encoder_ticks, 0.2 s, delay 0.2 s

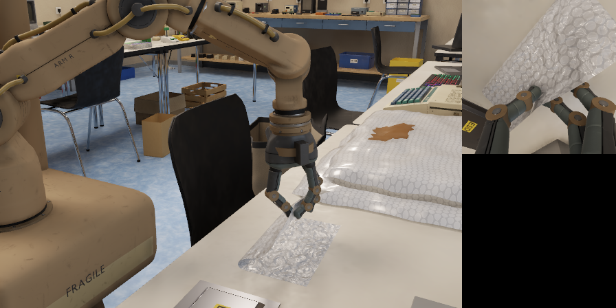R joints -40 51 67 -22 70 -26, 382 257 807, 8 0 -100, 67 74 5, 8, tips 0 -5 121, 10 32 124, -10 3 120. Torso joints 341. Camera 622 -366 1122, -46 83 -32, 87 49 0
1596,2623,2806,1795,2843,1756,8,0,-5,121,10,32,124,-10,3,120,341

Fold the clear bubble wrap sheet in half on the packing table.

1599,2643,2773,1792,2854,1731,6,0,-5,121,10,32,124,-10,1,120,341
